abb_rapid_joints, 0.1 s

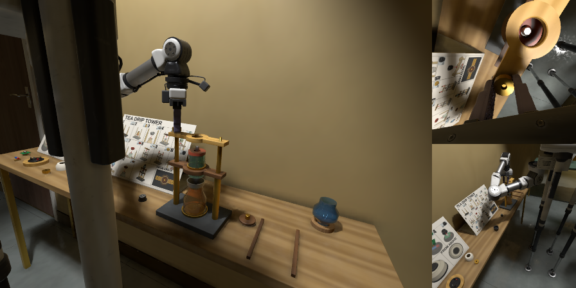R joints -48 80 60 143 72 116 144, 500 -74 297, 1 0 -100, -87 -49 -1, 27. Torso joints 658. Base. Camera -72 -369 432, 92 26 -28, 29 -96 6
MoveAbsJ [-48.1,79.6,59.8,143.0,71.8,116.3,144.1], vmax, fine, tool0;
g_MoveTo 27.4;
Set_torso [658.3];
Set_base [0.0,0.0,0.0];

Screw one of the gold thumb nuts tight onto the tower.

MoveAbsJ [-48.7,80.6,60.4,142.9,71.6,115.1,144.6], vmax, fine, tool0;
g_MoveTo 42.4;
Set_base [-0.1,0.0,0.0];
